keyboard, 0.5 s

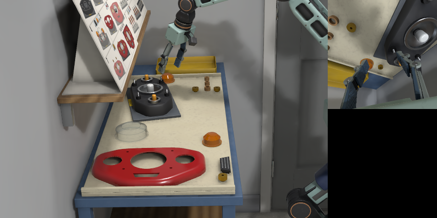R -12 683 1992, -29 92 27, -68 0 -73, 78. Base. Camera 809, -2 40 92, 100 5 0

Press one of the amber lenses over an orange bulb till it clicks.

> a1 f16 w85 i10 e16 j8
